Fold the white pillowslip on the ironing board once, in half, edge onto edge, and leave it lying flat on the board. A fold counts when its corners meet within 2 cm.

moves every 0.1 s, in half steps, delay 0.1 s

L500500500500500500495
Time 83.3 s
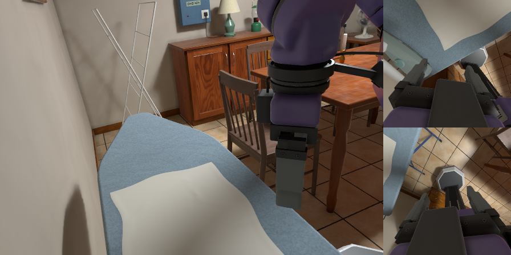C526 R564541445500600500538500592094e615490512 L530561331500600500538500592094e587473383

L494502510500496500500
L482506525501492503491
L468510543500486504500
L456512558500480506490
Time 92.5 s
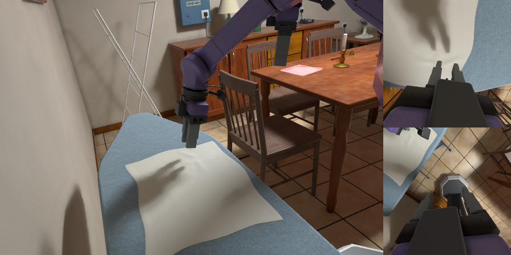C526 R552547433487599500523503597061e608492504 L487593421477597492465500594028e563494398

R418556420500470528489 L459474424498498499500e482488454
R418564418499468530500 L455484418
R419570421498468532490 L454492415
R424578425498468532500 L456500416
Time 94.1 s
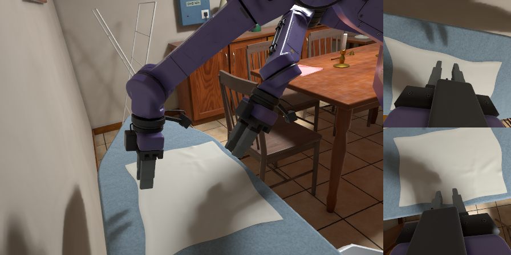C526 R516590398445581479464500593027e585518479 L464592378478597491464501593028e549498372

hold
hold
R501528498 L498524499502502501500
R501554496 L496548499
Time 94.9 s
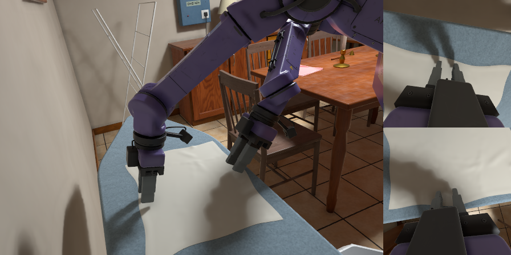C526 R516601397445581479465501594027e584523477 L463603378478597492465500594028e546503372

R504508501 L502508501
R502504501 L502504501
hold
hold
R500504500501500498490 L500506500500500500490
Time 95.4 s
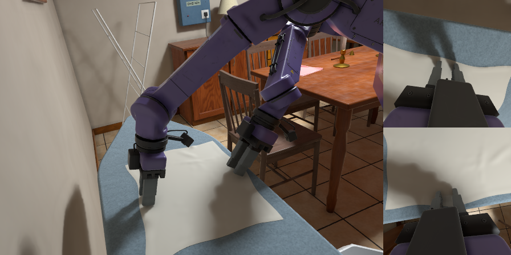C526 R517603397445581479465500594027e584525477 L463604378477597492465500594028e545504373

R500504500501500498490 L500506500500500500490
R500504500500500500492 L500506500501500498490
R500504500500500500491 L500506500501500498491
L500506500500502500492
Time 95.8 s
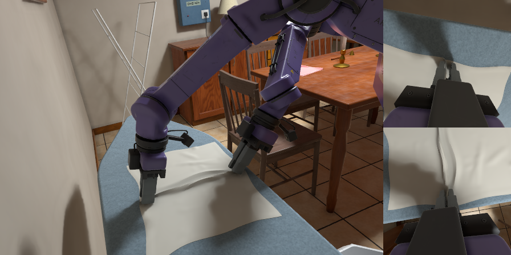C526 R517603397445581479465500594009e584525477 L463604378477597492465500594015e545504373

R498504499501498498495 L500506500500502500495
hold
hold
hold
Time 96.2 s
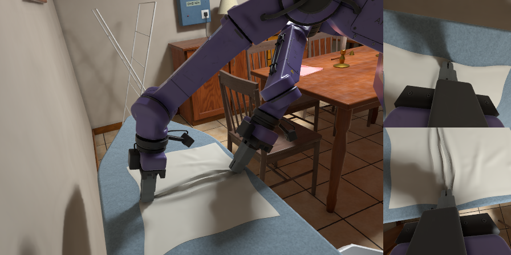C526 R517603397445581479464500593002e584525477 L463604378476597492466499594002e545504372

R499494502502502501500 L499496502501500498500
R499482504504502501500 L497486503503498499500
R497468507507502505500 L496472505505498498500
R498458510507502505500 L496458509507498498500
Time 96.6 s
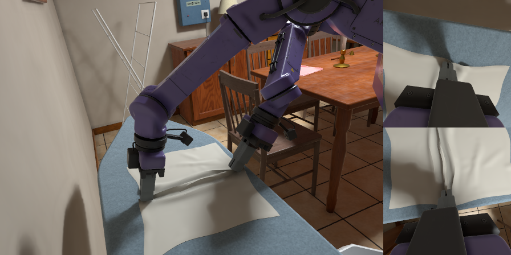C526 R516601398444581480465499594001e584524477 L463602378477597493466499594002e545504372

R499444514510500506500 L496444516511500500500
R494434521512500507500 L491432522514500503500
R489424532516500508500 L488424532516500504500
R486418542516500508500 L484418541517500505500
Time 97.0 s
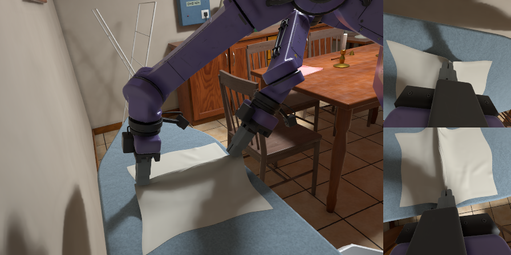C526 R516590401441579486466491593001e586517477 L462592381477597500465492593002e547500369

R482412551517500507500 L480414550519500505500
R479412558517500507500 L477412558519500505500
R476416572519500507500 L474416571519500505500
R471420583519500507500 L470420583517500505500
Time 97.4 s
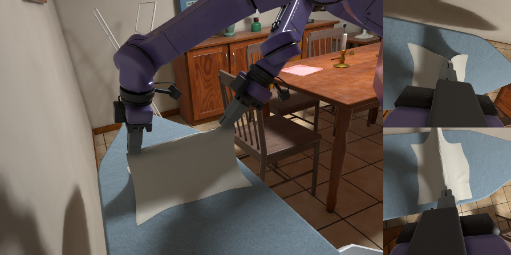C526 R512574411437577494466479592001e590507480 L458576391473596511466480592002e550496367

R467426590519500507500 L467428590517500505500
R466432592517502507500 L466434592517500507500
R466442592515502506500 L466444592517500507500
R467452588514500503500 L467452588515500506500
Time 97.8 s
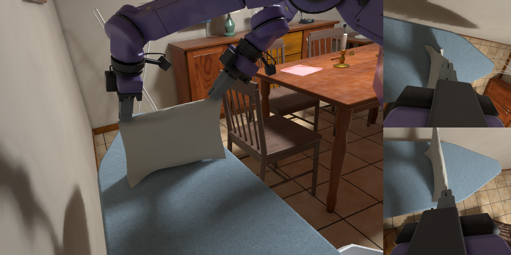C526 R506561427433574503467468589001e595500487 L452562407470593522467469589002e548499371

R474464578512500503500 L471466579511500504500
R476474566509500504500 L474476567509500504500
R481482553507502503500 L479484554507500503500
R486488542506500502500 L484488541
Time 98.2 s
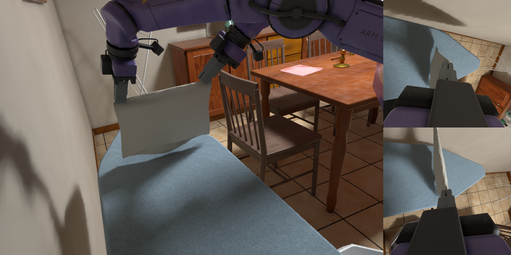C526 R501554441432573508468461586001e598497493 L446556421468591528467462586002e544508379

R492492525 L490492524503500503500
R496498511502500501500 L496498511
R499500502 L499498504
hold
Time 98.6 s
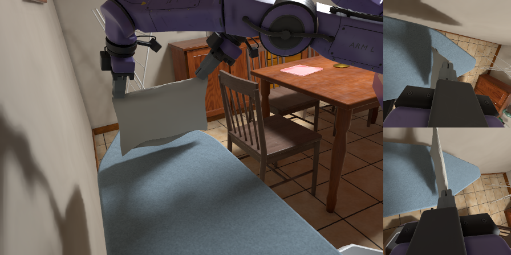C526 R499553446431572509468459586001e599497495 L445555426467590529468460586002e542516383

hold
L500500500
hold
hold
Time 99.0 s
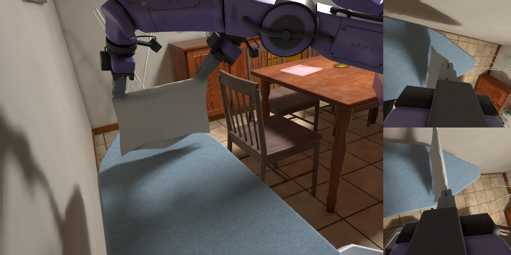C526 R499553446431572509468459586001e599497495 L445555426467590530468460586002e542516383

hold
hold
hold
hold
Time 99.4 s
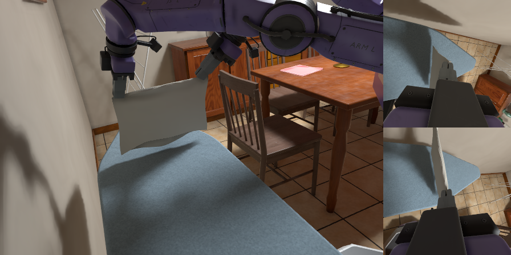C526 R499553445431572509468459586001e599497495 L445555426467590530468460586002e542516383

hold
hold
hold
hold
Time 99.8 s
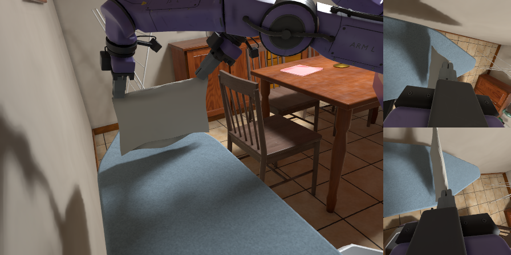C526 R499553446431572509468459586001e599497495 L445555426467590530468460586002e542516383

hold
hold
R504506495 L502504494500502500500
R507514488498500499500 L507510488
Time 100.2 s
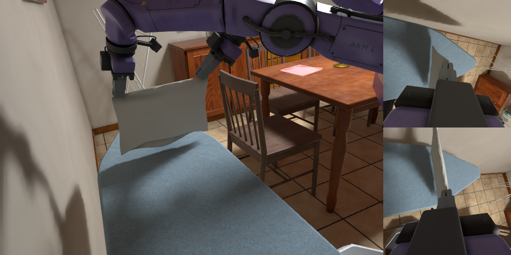C526 R499553446431572509468459586001e599497495 L445555426467590530468460586002e542516383

R511524477496500499500 L511520477
R514532465496500499500 L515530463498500499500
R521542448496500499500 L521542448494500498500
R524552434494500498500 L525552432493500497500
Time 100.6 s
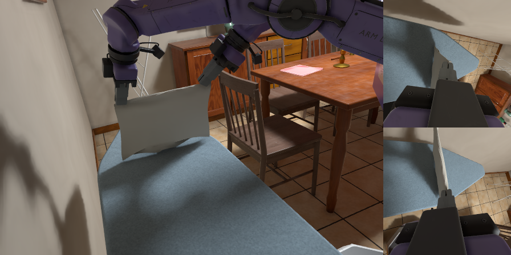C526 R501558441432573508468461586001e598498494 L447559421467590529468460586002e544509379

R529562421493500497500 L530562419493500497500
R533570412490500498500 L533568410493500497500
R535576406490500498500 L534576408491500496500
R535582406491498496500 L534582408491500496500
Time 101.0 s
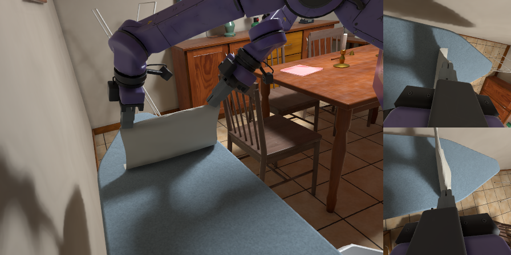C526 R507570426433574504468466588001e594501487 L452571406469592525468465588002e547500371

R533586410493498497500 L534586408491500496500
R532588414493500497500 L535588413491500496500
R530586419493500497500e477554448 L530586419493500497500
R529582426493500497500e474570462 L527582427493500497500
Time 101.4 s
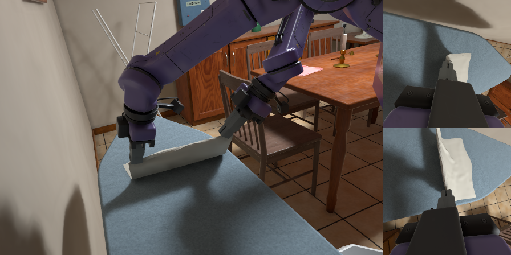C526 R513586409434576501467471590001e589509476 L458587389471593520467471590002e548498363

R524570439492500499500e475578477 L524570439493500497500
R520556450494500500500e480574486 L521556448
R515538463e487560490 L515538461496500499500
R510522474498500499500e492540493 L510524474496500499500
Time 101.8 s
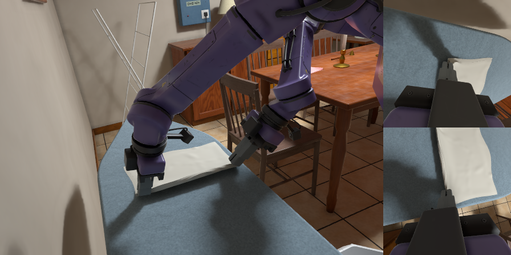C526 R517599398435576497467475591001e585522470 L463600378472595516467474591002e547500358

R506512485e497520497 L506512485
Re499508497
hold
hold
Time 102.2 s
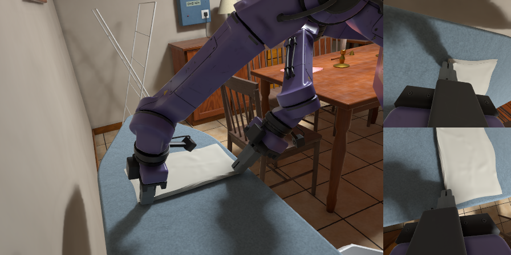C526 R518601395436576497467476591001e584527469 L464602375473595515467476591002e546501357

hold
R504494495500498500516 L502494494500500500516
R506490490500498500524e499504502 L506488490500498500524
R508480484e497512501 L509478482
R508472480498500499508e497514501 L510470480500500500508
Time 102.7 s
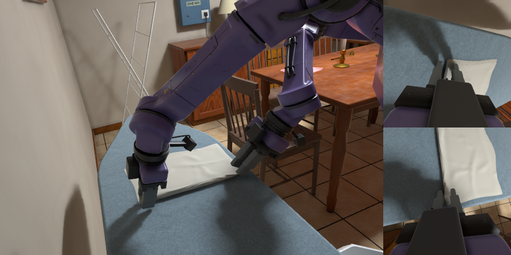C526 R518600394436576496466476591026e584527469 L464601374473595515467476591026e547500356

R508454480494500498500 L508452480496500499500
R507436481491500496510 L508436480491500496510
R506418485485500494500 L506418485484500496500e528462517
R504412491483500493506 L504412489483500495506
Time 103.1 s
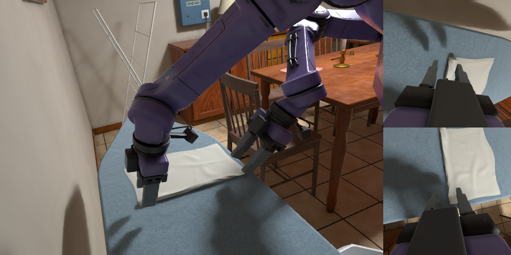C526 R520594391436577495466478591044e584527470 L465595371473595514466477591044e551495355

R502418494486500492500 L504418495483500495500
R501434496490500494500 L501434496486498497500
R499460497493500497500 L501460498
R499482497 L499482497496500499500
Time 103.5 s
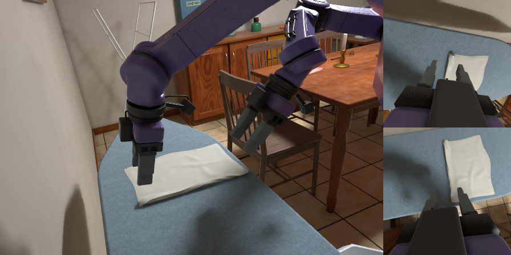C526 R520577389440579487465489593050e584522473 L466578369475597503466488593050e555489359

L500496500
hold
hold
hold
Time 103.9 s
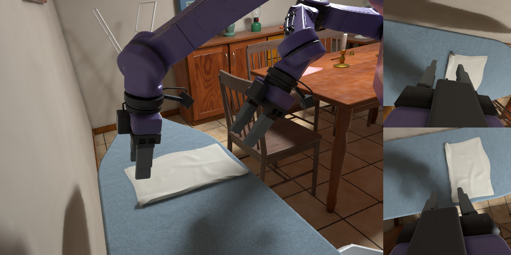C526 R520575389440579486465491593050e585521474 L466576369476597501465490593050e556489360

hold
hold
hold
hold
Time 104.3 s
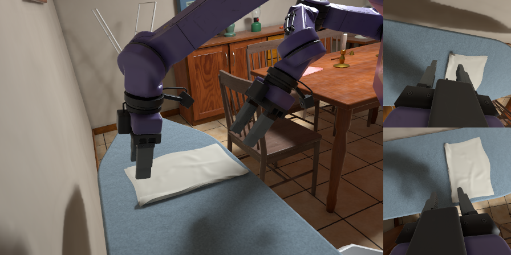C526 R520575389440579486465490593050e585521474 L466576369476597501465490593050e556489360

hold
hold
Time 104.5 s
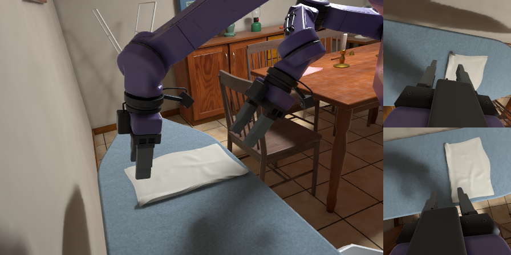C526 R520575389440579486465490593050e585521474 L466576369476597501465490593050e556489360

hold
L500500500
done
